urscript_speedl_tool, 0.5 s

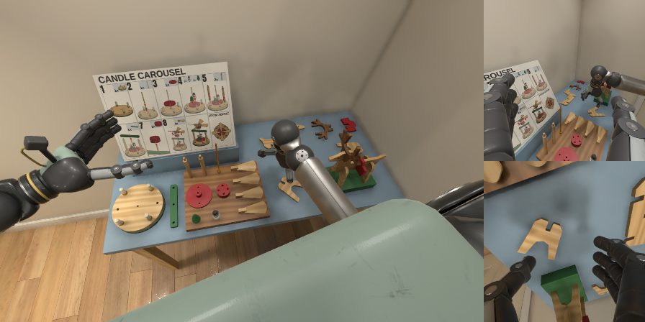R 174 677 421, 24 96 13, 2 -14 99, 79, tips 0 -49 145, 23 48 146, 0 48 146, -23 48 146. L -246 363 287, 73 7 68, 68 5 -73, 126, tips 0 76 145, 23 -74 147, 0 -74 147, -23 -74 147. Base. Camera 777, 0 83 55, 100 0 0

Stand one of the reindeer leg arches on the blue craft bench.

speedl(in_tool([0.010, -0.051, 0.074, 0.30, 0.35, 0.72]), a=5) # right
rq_move(95) # right
set_thumb([0.000, 0.000, 0.000]) # right
set_index([0.000, 0.000, 0.000]) # right
set_middle([0.000, 0.000, 0.000]) # right
set_ring([0.000, 0.000, 0.000]) # right
speedl(in_tool([0.000, 0.000, -0.001, 0.00, 0.00, 0.00]), a=5) # left
rq_move(0) # left
set_thumb([0.000, 0.000, 0.000]) # left
set_index([0.000, 0.000, 0.000]) # left
set_middle([0.000, 0.000, 0.000]) # left
set_ring([0.000, 0.000, 0.000]) # left
set_base([0.000, 0.000, 0.000])
